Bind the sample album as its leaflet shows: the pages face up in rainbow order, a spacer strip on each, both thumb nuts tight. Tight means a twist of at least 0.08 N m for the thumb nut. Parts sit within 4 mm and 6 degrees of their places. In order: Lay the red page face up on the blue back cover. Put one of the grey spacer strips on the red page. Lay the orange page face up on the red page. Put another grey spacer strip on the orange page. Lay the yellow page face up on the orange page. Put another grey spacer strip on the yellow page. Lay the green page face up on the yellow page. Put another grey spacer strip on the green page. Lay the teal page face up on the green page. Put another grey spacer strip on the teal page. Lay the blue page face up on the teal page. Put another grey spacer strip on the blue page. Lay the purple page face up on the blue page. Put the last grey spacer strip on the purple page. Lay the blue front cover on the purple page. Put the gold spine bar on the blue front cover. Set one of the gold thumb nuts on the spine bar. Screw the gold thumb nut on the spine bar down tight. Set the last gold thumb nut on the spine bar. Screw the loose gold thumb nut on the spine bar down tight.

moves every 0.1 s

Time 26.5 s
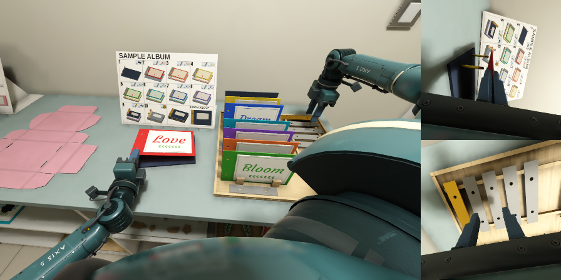C544 R599598390499600500491499400044e603534316 L437601347488509599513401510001e399589232 E464544

R500500500
R500500500500500500497
hold
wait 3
L500500499
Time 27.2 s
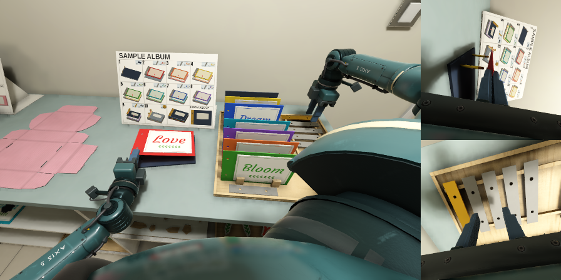C544 R599599390499600499491499400041e603534316 L437601347488509599513401510001e399589232 E464544

L500501499
L500502499
L500503500
L500503500
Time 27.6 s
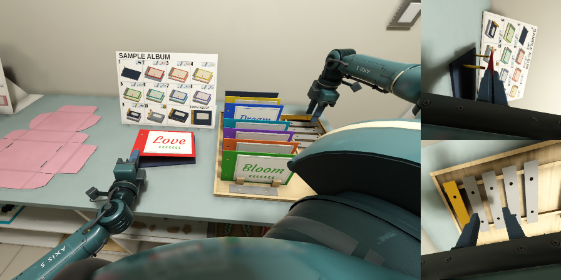C544 R599598390499600499491499400041e603534316 L437602347488509599513401510001e399589232 E464544

hold
L500501499
L501502500
hold
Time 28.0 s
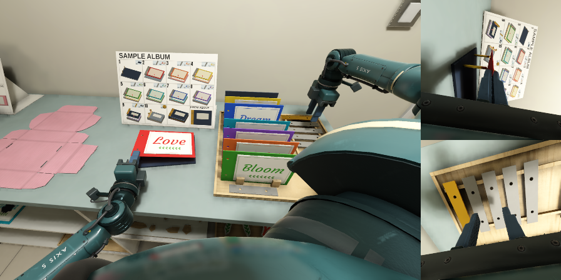C544 R599598390499600500491499400041e603534316 L437602347488509599513401510001e399590232 E464544

L500502501
L499502501
R500502500500500500495 L499503500
R497513497 L499502499
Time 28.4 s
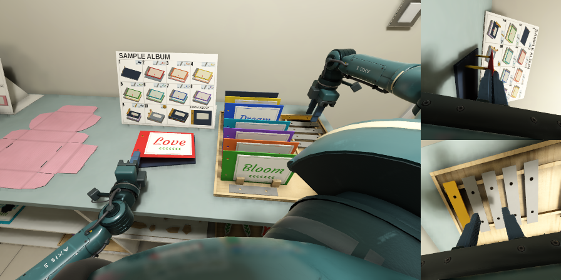C544 R599599390499600500491500400036e603534316 L437604347488509599513401510001e400590232 E464544

R495525493 L500502498
R496531494 L501502499
R498530497
R499523499 L501502501
